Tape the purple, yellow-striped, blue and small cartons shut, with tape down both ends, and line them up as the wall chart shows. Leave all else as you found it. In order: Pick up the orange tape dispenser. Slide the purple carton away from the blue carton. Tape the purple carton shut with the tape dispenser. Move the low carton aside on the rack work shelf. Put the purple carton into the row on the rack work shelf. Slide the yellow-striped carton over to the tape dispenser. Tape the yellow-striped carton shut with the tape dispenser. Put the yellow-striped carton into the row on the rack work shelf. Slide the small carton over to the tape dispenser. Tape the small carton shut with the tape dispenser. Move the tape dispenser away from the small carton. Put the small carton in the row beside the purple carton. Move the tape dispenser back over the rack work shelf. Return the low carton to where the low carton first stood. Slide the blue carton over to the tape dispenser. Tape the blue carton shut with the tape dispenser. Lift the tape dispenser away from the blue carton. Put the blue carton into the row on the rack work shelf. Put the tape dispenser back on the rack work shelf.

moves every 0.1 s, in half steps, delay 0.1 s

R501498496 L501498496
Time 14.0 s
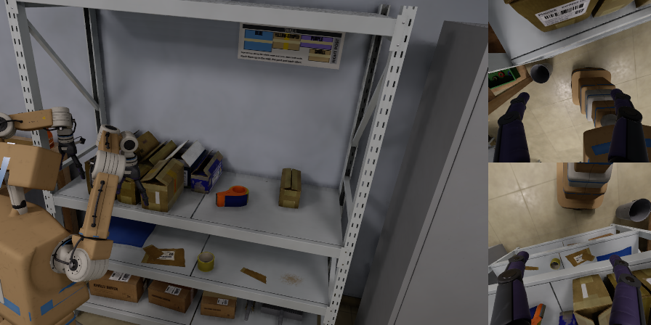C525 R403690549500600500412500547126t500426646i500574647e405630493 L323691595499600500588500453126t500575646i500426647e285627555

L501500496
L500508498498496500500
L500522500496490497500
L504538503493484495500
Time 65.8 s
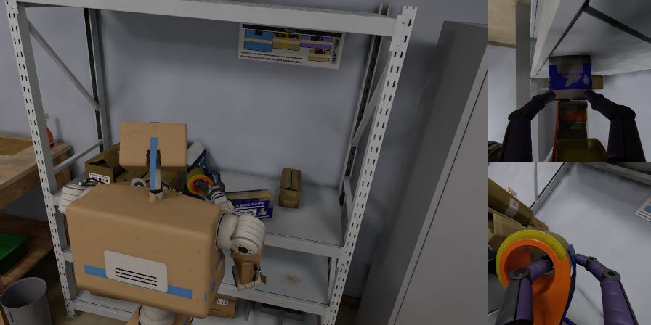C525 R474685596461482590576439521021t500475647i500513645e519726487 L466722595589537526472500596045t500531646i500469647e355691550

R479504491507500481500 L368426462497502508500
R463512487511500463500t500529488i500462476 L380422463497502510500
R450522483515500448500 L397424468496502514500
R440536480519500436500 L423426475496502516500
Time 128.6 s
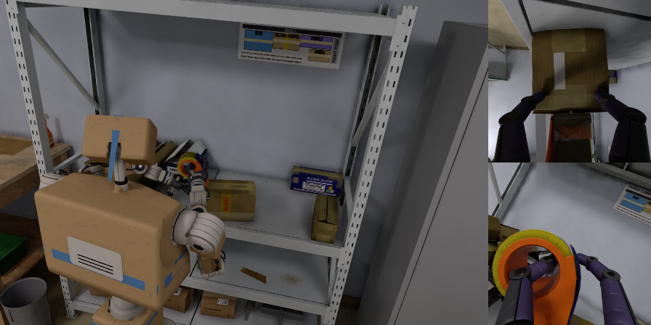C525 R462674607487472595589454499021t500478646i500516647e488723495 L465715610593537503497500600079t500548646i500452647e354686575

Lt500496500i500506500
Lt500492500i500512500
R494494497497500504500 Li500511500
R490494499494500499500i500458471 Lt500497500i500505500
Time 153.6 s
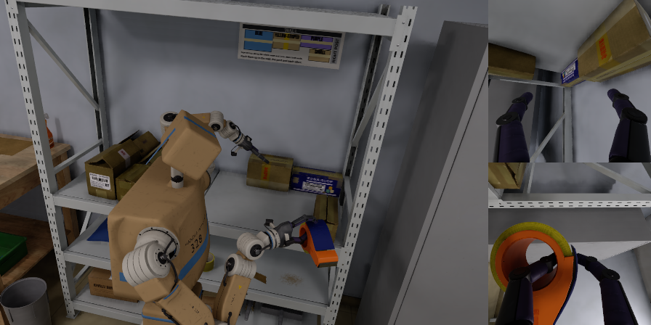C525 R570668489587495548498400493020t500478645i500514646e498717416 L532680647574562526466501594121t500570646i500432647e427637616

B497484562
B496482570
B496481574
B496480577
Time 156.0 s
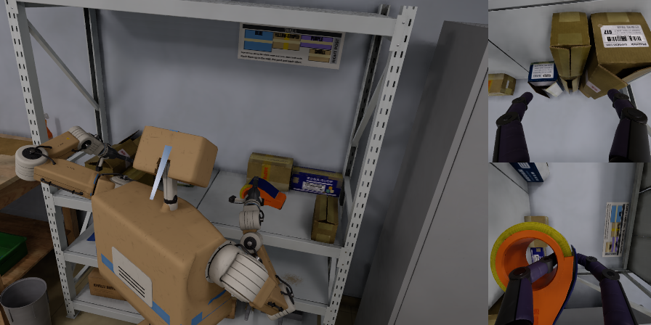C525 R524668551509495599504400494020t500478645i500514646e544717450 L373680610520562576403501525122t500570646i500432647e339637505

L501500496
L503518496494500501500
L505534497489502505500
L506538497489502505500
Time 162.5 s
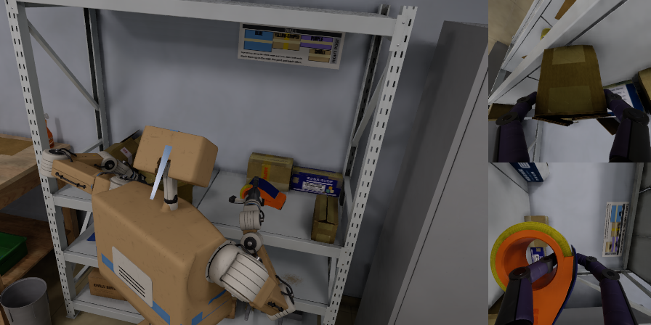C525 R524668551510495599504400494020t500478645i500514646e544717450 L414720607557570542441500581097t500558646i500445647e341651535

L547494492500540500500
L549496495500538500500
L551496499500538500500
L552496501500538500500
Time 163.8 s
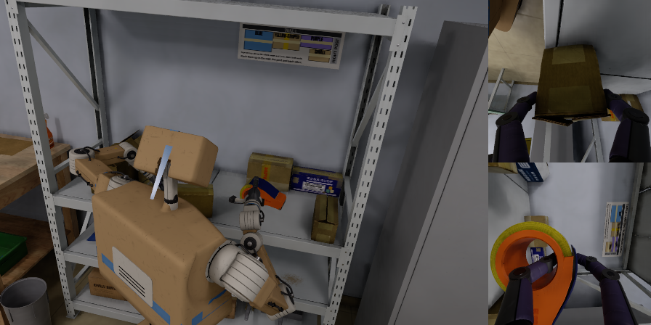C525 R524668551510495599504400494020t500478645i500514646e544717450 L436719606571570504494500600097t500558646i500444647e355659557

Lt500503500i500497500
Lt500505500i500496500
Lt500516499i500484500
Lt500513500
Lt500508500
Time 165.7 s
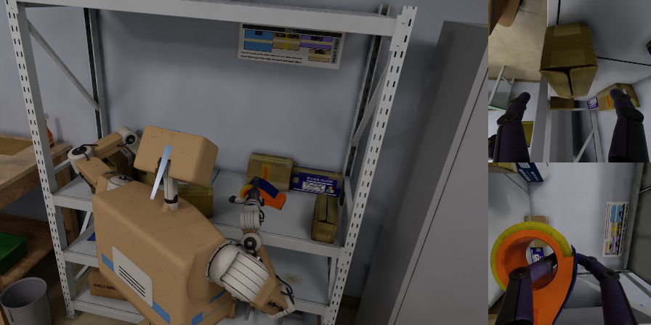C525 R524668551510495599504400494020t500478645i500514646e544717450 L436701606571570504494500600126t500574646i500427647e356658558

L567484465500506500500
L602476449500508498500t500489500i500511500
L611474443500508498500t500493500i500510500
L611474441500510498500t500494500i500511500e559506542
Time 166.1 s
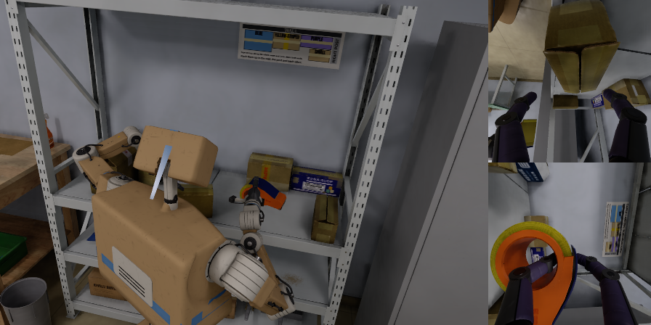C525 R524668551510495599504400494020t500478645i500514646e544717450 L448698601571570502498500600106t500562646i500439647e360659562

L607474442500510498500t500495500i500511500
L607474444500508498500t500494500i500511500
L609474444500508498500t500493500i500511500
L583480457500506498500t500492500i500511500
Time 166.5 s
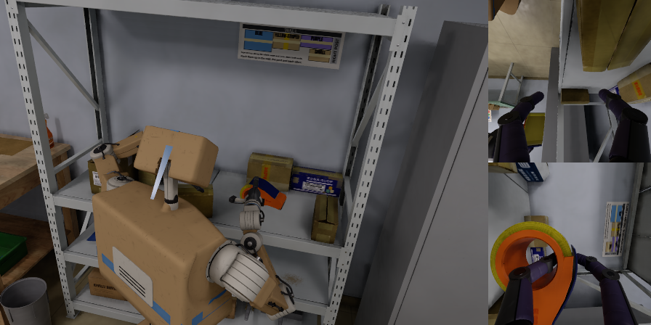C525 R524668551510495599504400494020t500478645i500514646e544717450 L472693589572570497504500600087t500555646i500451647e375660572

L539488477t500492500i500511500
Lt500492500i500511500
Lt500492500i500505500
Lt500493500i500505500
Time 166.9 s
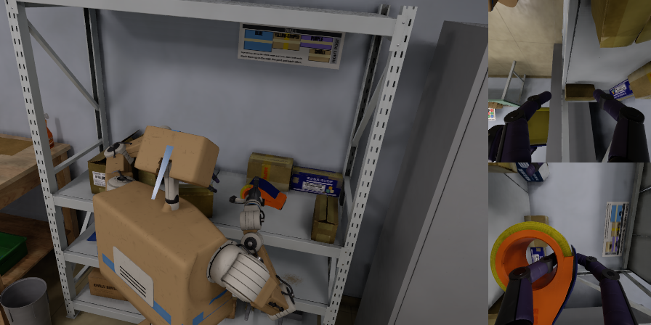C525 R524668551510495599504400494020t500478645i500514646e543717451 L483691584572569495507500600064t500545646i500464647e384660576

L501498496t500493500i500501500
Lt500494499i500514497
Lt500495500i500501500
Lt500495499i500505499 B500501501
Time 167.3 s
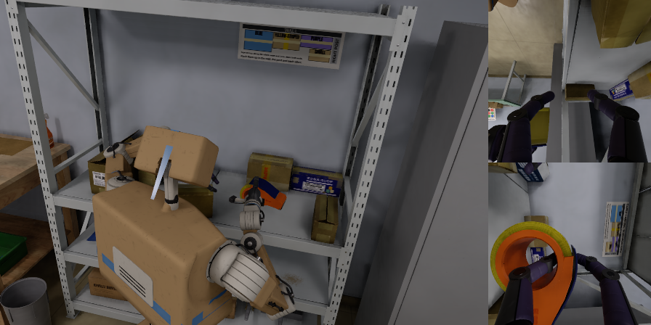C525 R524668551510495599504400494020t500478645i500514646e544717450 L483691584572569495507500600045t500535646i500473646e384660576

Lt500497500i500495501 B500507506
B499518515
B499530526
L492498503500500500500 B498541534
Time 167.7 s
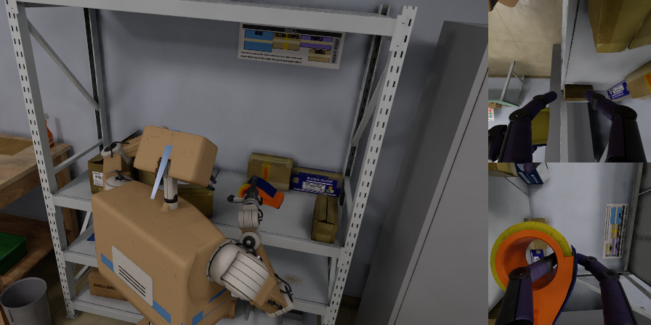C525 R521668554507494600504400494020t500478645i500514646e541717455 L478691586572569497505500600044t500531646i500471647e378660576

B497551542
B497557547
B496560549
B496558548
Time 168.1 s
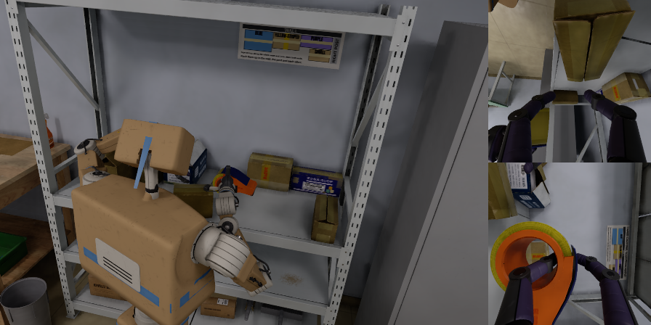C525 R491668574495495600505400495020t500478645i500514646e524717477 L445691601572569505493500600045t500531646i500470647e348660579

B497556547
B497548540
B498540533
B499527522
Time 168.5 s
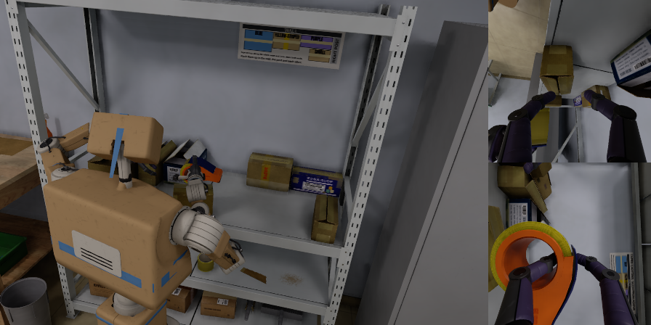C525 R455668591482495598505400496020t500478645i500514646e502717499 L407691612571569515479500598045t500531646i500470647e314660577

B499516513
hold
hold
hold
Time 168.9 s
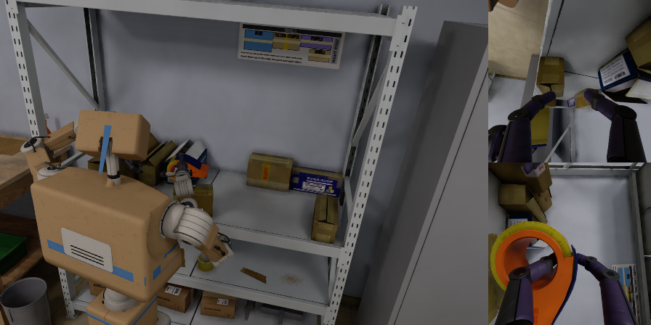C525 R444668596478495597506400496020t500478645i500514646e494717506 L394691614570569518475500597045t500531646i500470647e303660575

hold
hold
hold
hold
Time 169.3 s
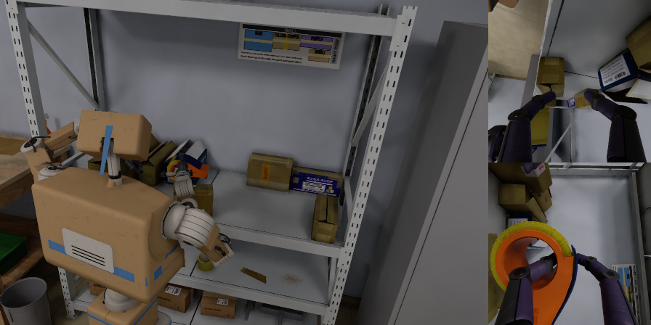C525 R444668596478495597506400496020t500478645i500514646e494717506 L394691614570569518475500597045t500531646i500470647e303660575

R508498497499500504500 L507498495
R546502504499498524500 L527504494500502500500
R583506511498496546500 L550510489500504500500
R601508516496496558500 L564512489500504502500
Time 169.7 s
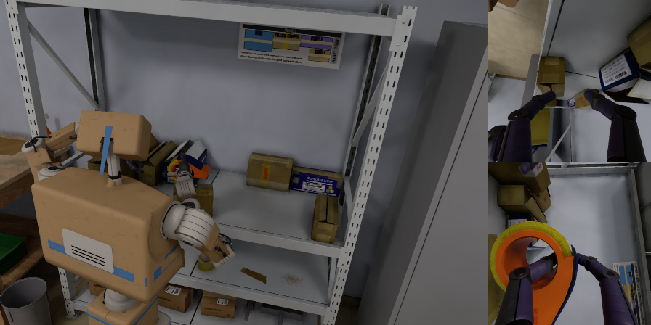C525 R447668596478494597513401496020t500478645i500514646e497717504 L396692613570569517476500597045t500531646i500470647e304660576

R599504516498496560500e557494465 L564512487500504502500
R593498517498496558500e548492472 L560510488500504500500
R591496516498494558500 L558510490500504498500
R591496516500496559500 L558508490500504498500
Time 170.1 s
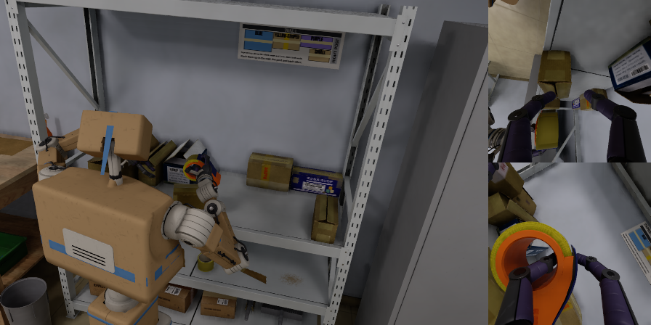C525 R471669601480486597558418500020t500478645i500514646e511716495 L411696612570570514479500598045t500531646i500470647e317662584

R595498517500496559500 L558508490500504500500
R594496519498496558500 L558508490502504500500
R590496518498496558500 L558508488502504500500
R589496516498498558500 L558510488500504498500
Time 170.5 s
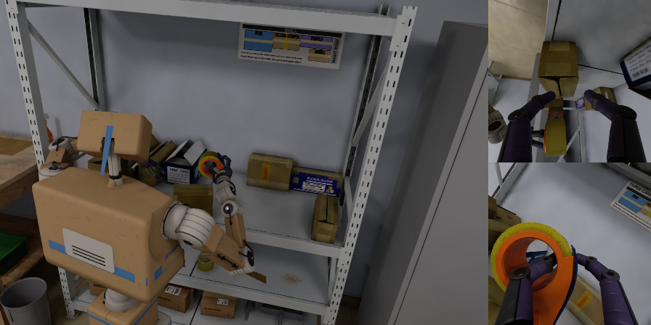C525 R489670606483480597584446504020t500478645i500514646e513716493 L422698610570570512482500598045t500531646i500470647e325663587

R585502516498498558500 L558510490500504498500
R571512514498498556500 L556508490
R553524509499496552500 L552508489502504500500
R538530505500498546500 L546506490
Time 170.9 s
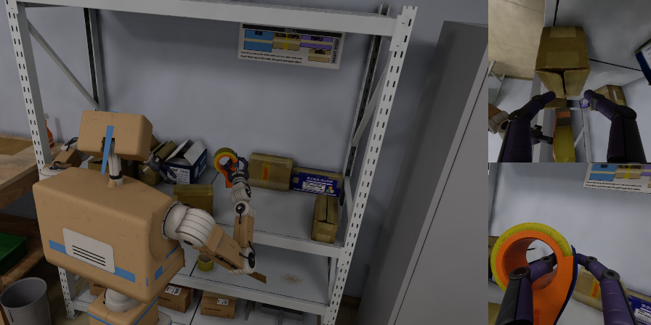C525 R507671610490476597599485507020t500478645i500514646e513716493 L435700609571570510485501599045t500531646i500470647e335664589

R526532504499498538500 L538504491500502498500
R518528502498500530500 L529504494500502498500
R512522502499500524500 L521504495
R508512499500500518500 L513500494
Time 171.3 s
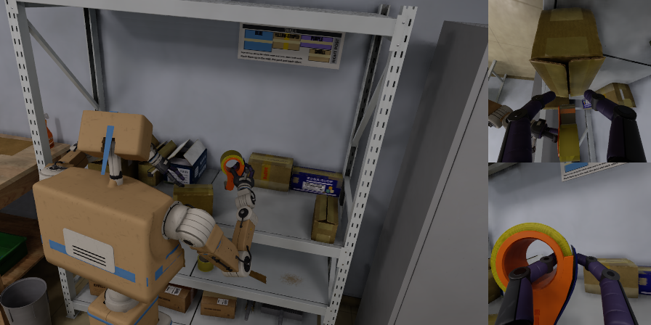C525 R514679611495475597599514509020t500478645i500514646e509719492 L444702607572569509488500599045t500531646i500470647e343665590

R504506499501500510500 L509498495
hold
R500498498500500502500
R498496498
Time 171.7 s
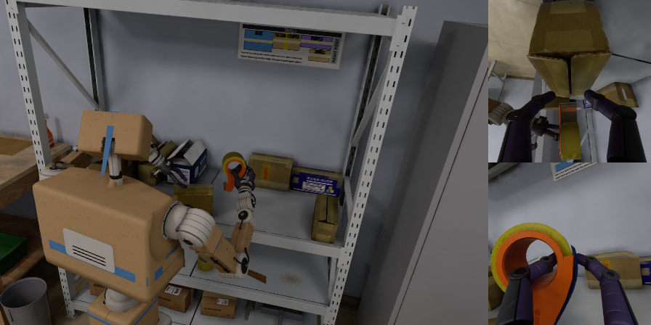C525 R515681611497475597597522509020t500478645i500514646e507720492 L446703607572569509488500599045t500531646i500470647e345665590

hold
hold
hold
R496494499 L498498498
L496498499
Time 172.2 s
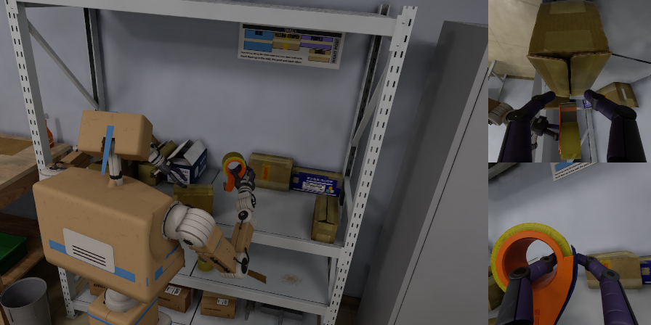C525 R515682611497475597597522509020t500478645i500514646e507720492 L446703607572569509488500599045t500531646i500470647e345665590

hold
hold
hold
R497526504500500512500 L508506499
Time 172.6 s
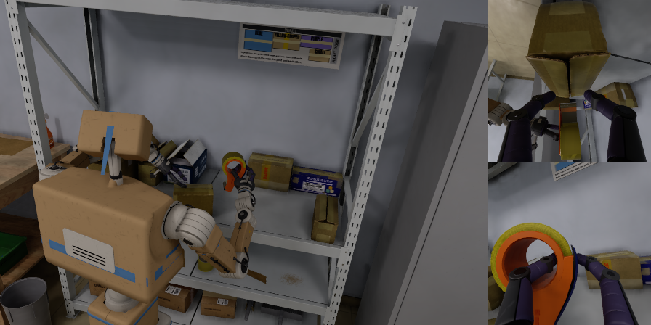C525 R515681612497475597597522509020t500478645i500514646e507720492 L446703607572569509488500599045t500531646i500470647e345665590

R497556510501498520500e478510501 L516516500
R495572509503498521500e474512500 L518524500
R493570507502500518500e474512500 L514524498
R486568502500500512500 L508526497
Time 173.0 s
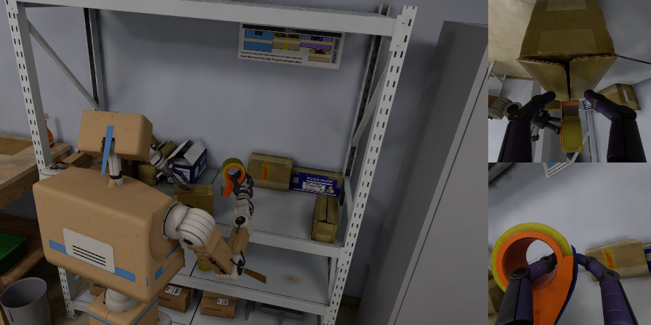C525 R515694614499474597594534510020t500478645i500514646e503722492 L449707608572569509488500599045t500531646i500470647e347667590

R480560497501500506500 L505524497
R473540494499502504500 L500518498
R468514496
R466500495 Li500499501
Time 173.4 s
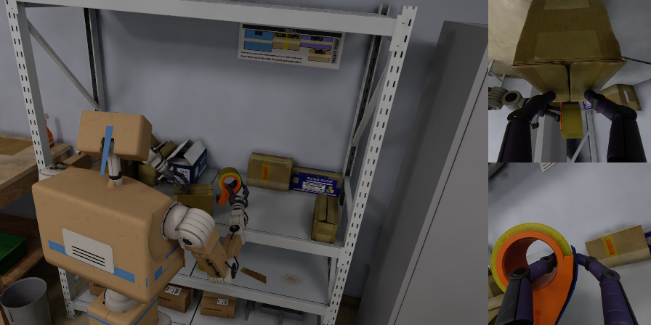C525 R510705613501474597592538509020t500478645i500514646e498725490 L450709608573568509488500599045t500531646i500470646e348669590

R472496496 Li500499501
R484492498501500506500 Li500499501
R492486499503500510500 Lt500501501
R494474499503500510500
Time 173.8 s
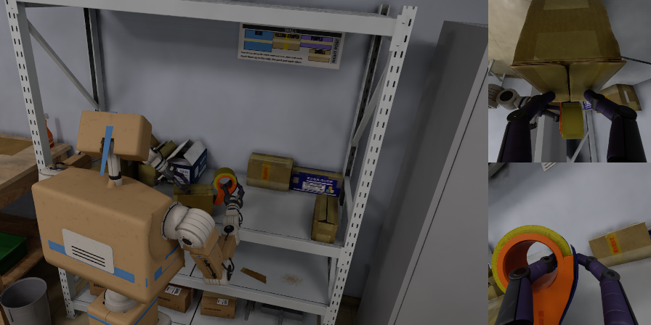C525 R506704613502474597591540509020t500478645i500515646e494726490 L450709608573568509488500599045t500531645i500469646e348669590

R494464499503500508500t500526489i500460475
R494458497
R494458497502500500500
R494458497502500498500 Lt500502501i500499502
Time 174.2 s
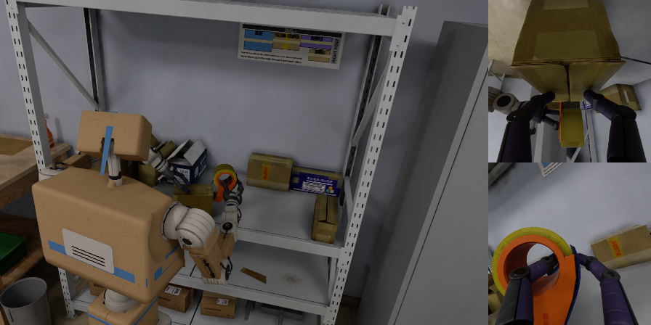C525 R505698613503473596590542509020t500479645i500516647e492726490 L450709608573568509488500599045t500531646i500469646e348669590

R494460497502500498500
R488456498501498492500
R480454497502498486500 Lt500502501
R467452493505500476500
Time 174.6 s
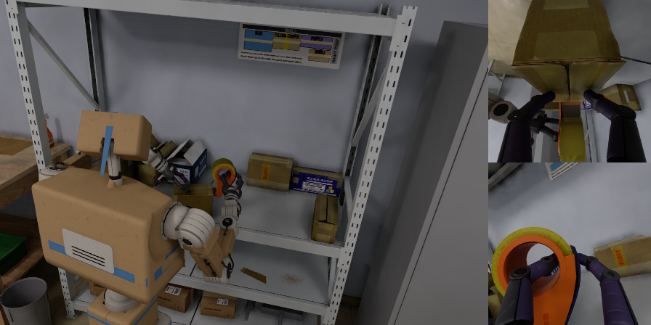C525 R503690613501472596593535509020t500479645i500516647e494725492 L450709608573568509488500599045t500531646i500469646e348669590

R453452491509500467500 Lt500503501
R439456490507498461500t500525490i500459473
R433468489506498456500
R427480490506498458500
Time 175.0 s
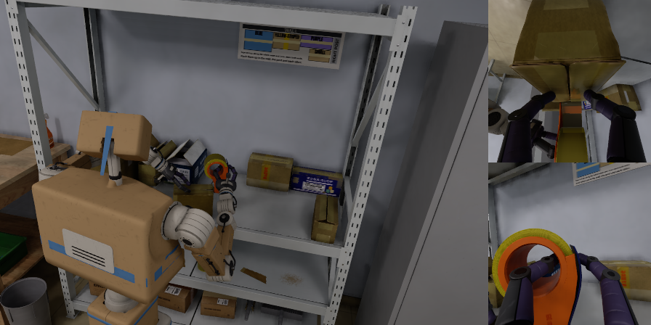C525 R492681611492468594599506510021t500479645i500517647e496725492 L450709608573568509488500599045t500531646i500470647e348669590

R426490492505498462500e502498502
R426498492504498468500e498498502
R434502493504500472500 L498516498t500503501i500497502
R460504495500498484500 L488502496
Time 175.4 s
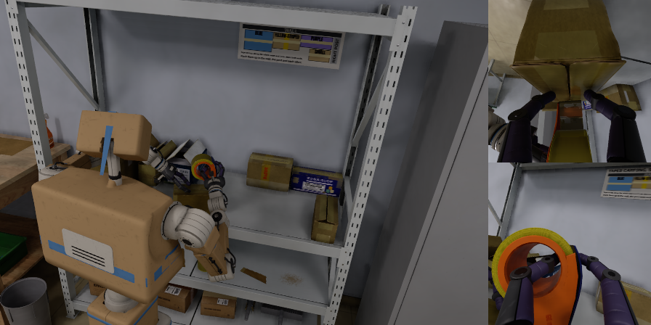C525 R477678609483467593597476510021t500480645i500517647e497724493 L450709608573568509488500599045t500531646i500470647e348669590

R484504498498498498500 L473490494
R494504499t500523491i500457472 L439484490i500496501
L407484485t500499499i500498499
L391496483t500498499i500501498
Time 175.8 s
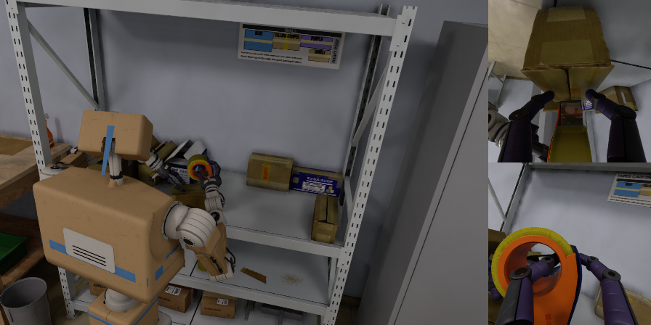C525 R474678609480467592595471510021t500480645i500517647e496724493 L441707607572569509487500599050t500534647i500467648e342669590

L397506484e404500479
L435506489
L477502493i500501500
hold
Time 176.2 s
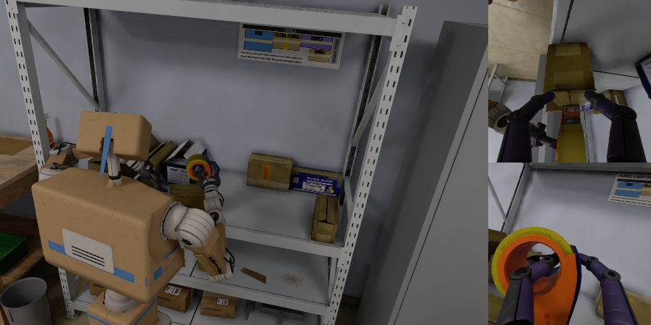C525 R473678608480467592595471510021t500479645i500517647e496724493 L424708604572569509488500599047t500532646i500469646e323669586

hold
hold
hold
R484506496499498492500 L493532495500498502500
R471506494500498482500 L491564495
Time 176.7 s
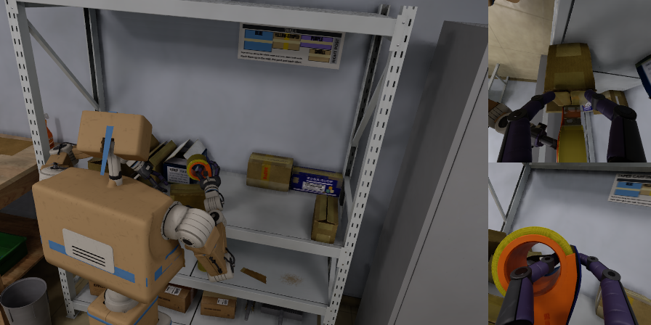C525 R473678608480467592595471510021t500479645i500517647e496724493 L424708604572569509488500599046t500532646i500469647e323669586

R464508495501498480500 L506558497501498496500
R468508496501500480500 L530532502502498488500
R473506494500500488500 L546512504504498484500
R475504494 L554504503505500480500
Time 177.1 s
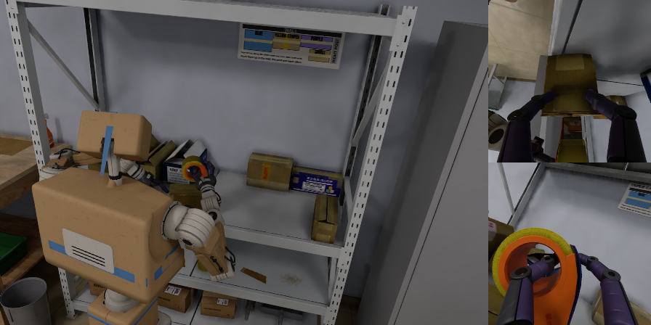C525 R466679608474469592590457510021t500479645i500517647e497724493 L426719604573567510486501599046t500532646i500469647e323676584

R473502494i500457471 L556500504503500478500
R473502494 L558498504503500476500
R473502494 L558496504503500476500
R473500492 L558496504504500474500
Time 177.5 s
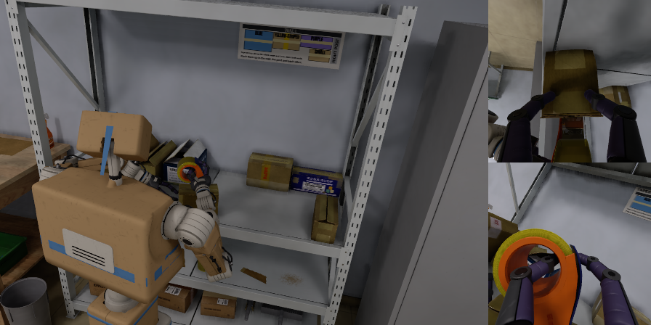C525 R461679607474470592588454510021t500479645i500517647e494725494 L437720606582555511486500599046t500532646i500469646e327683584

R473500492 L556498506504500474500
R473500494 L550498503505498476500i500499500
R468502496 L534498501504498484500
R467500493
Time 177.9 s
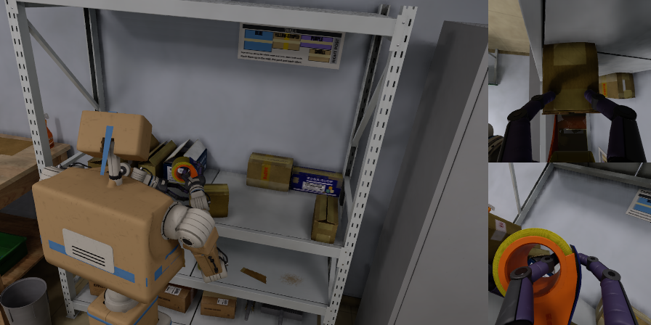C525 R455679606473470592588454510021t500479646i500517647e489726494 L449720608591540512487500599046t500532646i500469646e332691582

R467498493 L503496496500500498500
R473496492
R487498494 Lt500499500
hold
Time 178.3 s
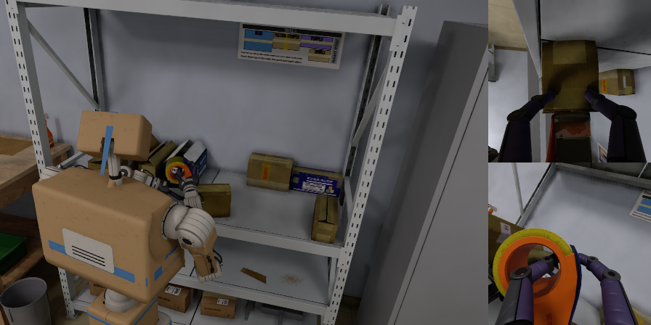C525 R448679605474470592588454510021t500479646i500517647e484726494 L450720608592537513486500599046t500532646i500469646e333693581

R500496498 Li500500501
hold
R498496498500500500500 L502498498
R500494498498504482500 L504498499
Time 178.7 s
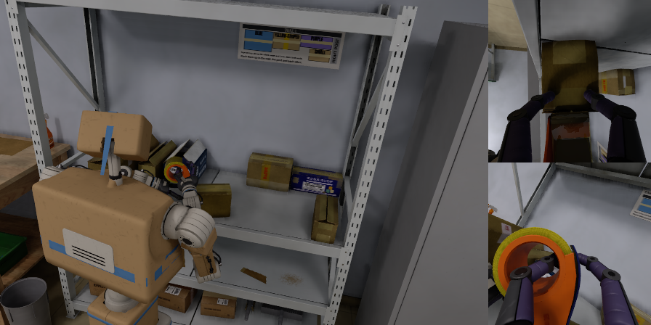C525 R448679605474470592588454510021t500479646i500516647e484726494 L450720608592537513486500599046t500531646i500469647e333693581

R502494500495508465500 L502498500500502500500
R502494500496506473500i500458471 L474492496t500501500
Rt500526489i500460473 L441482490
R501496496 L405466485i500500499
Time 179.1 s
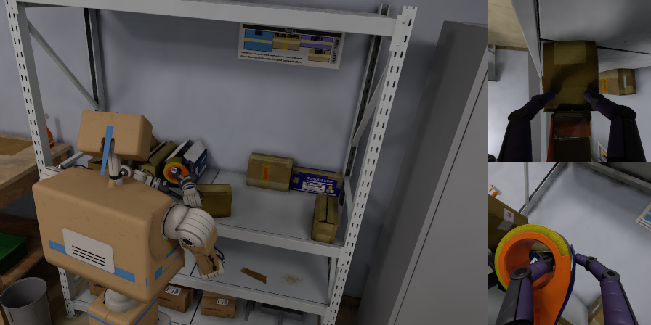C525 R447679606472477593579440509020t500476647i500513645e487725496 L449720608592537512487500599046t500531646i500469647e332692581

R501496496500500500500t500528487i500462475 L383450484
R491498495501500492500 L367436482499500504500
R478502495505500480500 L363426481499502508500
R463512493507500463500 L377422481498502512500
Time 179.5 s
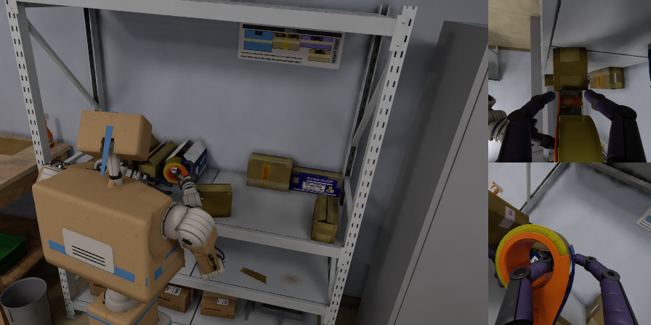C525 R446680605471478593577437509020t500476647i500512645e487725496 L425710605592538513486500599046t500532646i500469646e309684575

R447524491507500447500 L394420481498502514500
R439536488509500435500e514488516 L421424485498502514500
R437546487510500427500t500529488i500463476e514486516 L445430488496502514500
R443558490509500422500 L469446494496502514500
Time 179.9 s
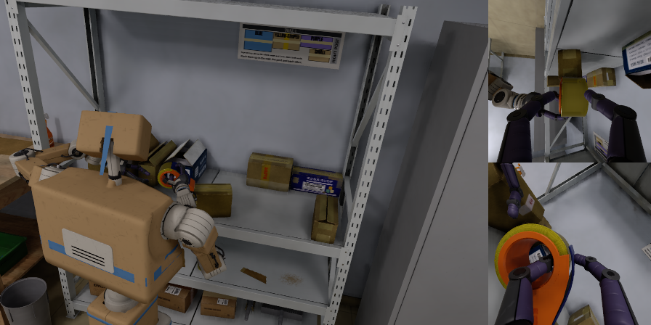C525 R435685604464484592549413504020t500475646i500512645e489724498 L402694602588546513486499599046t500532646i500469646e293668565

R447570491509500420500 L484462496498502512500
R457576492511498421500 L494478497
R469576494510498425500 L501490496500500502500
R489552494507500448500
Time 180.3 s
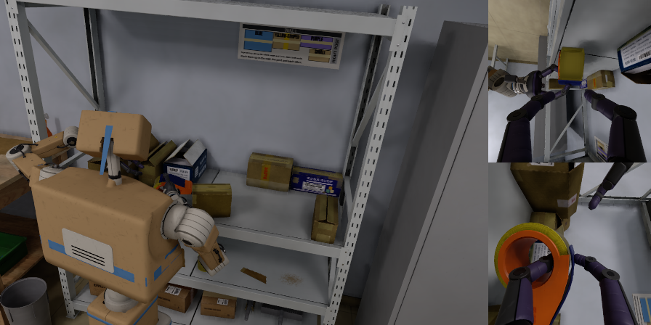C525 R423701602460499592493400496020t500475647i500512645e490722500 L397687601585552511487500599046t500532646i500469646e293664566

R506524497503500476500
R512512498498498498500t500530487i500464477
R510514497497496510500
R510518497497498510500
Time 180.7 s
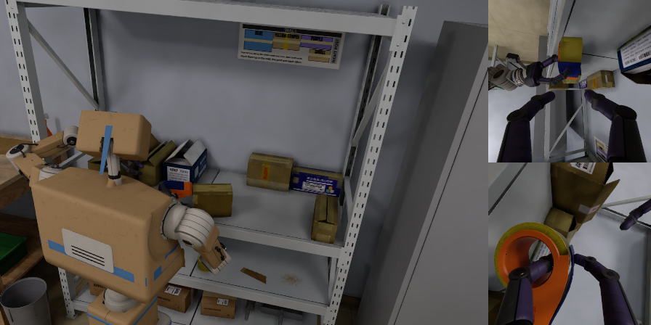C525 R423709602460506591471405493020t500475647i500512645e491721500 L397687601585552511487500599046t500532646i500469646e293664566

R512522498499498508500
R512524498
R512524498
R512522498 L500496498
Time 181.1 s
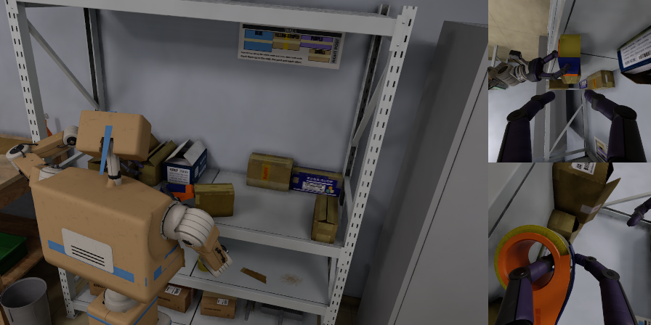C525 R425714602458505591476403494020t500476646i500513645e493722498 L397687601585552511487500599046t500532646i500469646e293664566

R512520500499500504500
R512512500498500512500
R512502500497500520500
R501494496497502522500
